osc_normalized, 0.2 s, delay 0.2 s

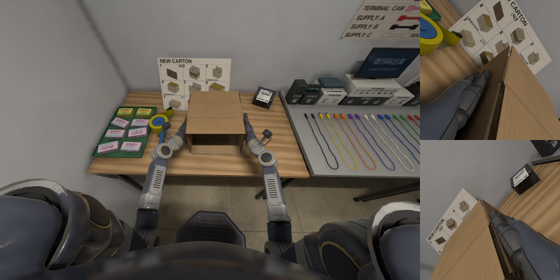R 543 -71 917, 44 89 -10, 87 -45 -18, 29, tips 56 104 74, 27 141 100, 4 153 102, -18 144 97, -40 123 85. L 546 83 884, 44 -88 -17, -82 -47 34, 30, tips 55 -104 74, 26 -144 96, 4 -154 101, -18 -145 97, -39 -123 85. Base. Head 3 56. Camera 103 5 1436, 56 3 -83, 6 -100 0

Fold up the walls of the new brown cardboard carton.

[0.005, 0.004, -0.064, 0.006, -0.117, -0.001, 0.41, 0.013, -0.003, 0.000, -0.001, -0.007, 0.004, 0.000, 0.000, 0.000, 0.000, 0.000, 0.000, 0.000, 0.000, 0.000, -0.010, -0.006, -0.009, 0.000, -0.226, 0.003, 0.39, 0.006, 0.002, 0.002, 0.000, 0.000, 0.000, 0.000, 0.000, 0.000, 0.000, 0.000, 0.000, 0.000, 0.000, 0.000, 0.000, 0.000, 0.000, 0.000, 0.000]
